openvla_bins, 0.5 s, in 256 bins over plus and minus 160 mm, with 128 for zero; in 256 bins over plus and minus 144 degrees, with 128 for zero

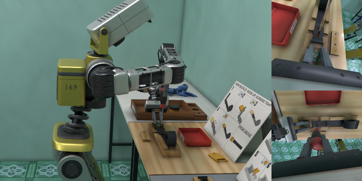R 134 13 1909, -7 96 27, 34 27 -90, 28. L 113 162 2011, 8 82 -57, -99 -1 -17, 22. Base. Camera 1528, 6 -96 -26

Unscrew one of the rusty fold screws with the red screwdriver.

129 128 128 124 182 143 42 128 128 128 128 128 128 50 128 128 128
